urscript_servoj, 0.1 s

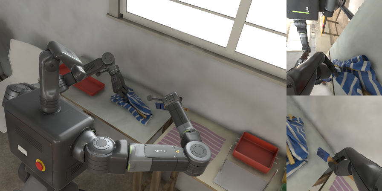R joints 91 54 -83 104 57 -52 37, 601 -200 850, 18 3 -98, 91 37 17, 0, tips 30 49 121, 25 60 127, 6 46 123, -10 43 56, -22 42 51. L joints 68 23 -41 75 101 -92 -121, 550 43 841, 33 -58 -75, 87 50 0, 0, tips -1 -60 115, 17 -30 116, 8 -51 127, -10 -43 56, -22 -41 51. Torso joints 179. Base. Camera -319 -608 1757, 65 41 -64, 58 -81 7
servoj([1.5948, 0.9422, -1.4545, 1.8219, 0.9948, -0.9032, 0.6420]) # right
rq_move(255) # right
set_thumb([0.030, 0.049, 0.121]) # right
set_index([0.025, 0.060, 0.127]) # right
set_middle([0.006, 0.046, 0.123]) # right
set_ring([-0.010, 0.043, 0.056]) # right
set_little([-0.022, 0.042, 0.051]) # right
servoj([1.1832, 0.3950, -0.7213, 1.3150, 1.7693, -1.6140, -2.1156]) # left
rq_move(255) # left
set_thumb([-0.001, -0.060, 0.115]) # left
set_index([0.017, -0.030, 0.116]) # left
set_middle([0.008, -0.051, 0.127]) # left
set_ring([-0.010, -0.043, 0.056]) # left
set_little([-0.022, -0.041, 0.051]) # left
set_torso([0.179])
set_base([0.000, 0.000, 0.0000])

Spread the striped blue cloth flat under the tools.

servoj([1.6343, 0.9674, -1.4609, 1.9003, 1.0007, -0.9501, 0.6874]) # right
set_thumb([0.020, 0.080, 0.101]) # right
set_index([0.018, 0.031, 0.114]) # right
set_middle([0.006, 0.044, 0.122]) # right
set_ring([-0.010, 0.043, 0.057]) # right
set_little([-0.021, 0.041, 0.051]) # right
servoj([1.1915, 0.4049, -0.7434, 1.3137, 1.7863, -1.5997, -2.1199]) # left
set_thumb([0.019, -0.082, 0.102]) # left
set_index([0.017, -0.029, 0.115]) # left
set_middle([0.003, -0.027, 0.111]) # left
set_ring([-0.010, -0.042, 0.056]) # left
set_little([-0.021, -0.041, 0.052]) # left
set_base([0.000, 0.000, -0.0001])
